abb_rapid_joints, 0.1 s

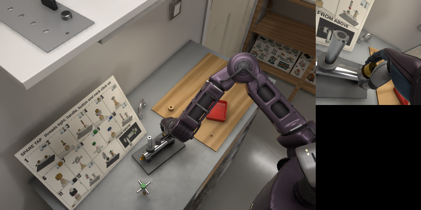R joints 117 15 -129 111 -107 73 -50, 500 -56 89, 0 0 -100, 84 -55 0, 44, tips 13 11 105, 20 68 106, 5 68 106, -8 33 54, -19 33 47. Torso joints 692. Base. Camera 193 365 965, 39 -47 -79, -78 -63 -1
MoveAbsJ [117.2,15.1,-129.2,110.7,-107.2,73.5,-49.9], vmax, fine, tool0;
g_MoveTo 44.4;
Set_thumb [13.1,11.0,104.5];
Set_index [20.1,67.8,105.6];
Set_middle [5.0,68.1,105.6];
Set_ring [-8.1,33.5,54.2];
Set_little [-18.5,33.5,47.0];
Set_torso [692.5];
Set_base [0.0,0.0,0.0];

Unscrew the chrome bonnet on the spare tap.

MoveAbsJ [118.6,6.2,-132.9,100.7,-89.8,77.9,-36.9], vmax, fine, tool0;
g_MoveTo 43.9;
Set_thumb [13.1,11.3,104.5];
Set_index [19.9,68.3,105.5];
Set_middle [5.0,68.0,105.6];
Set_ring [-8.1,33.4,54.4];
Set_little [-18.0,33.0,49.0];
Set_base [0.0,-0.1,0.0];
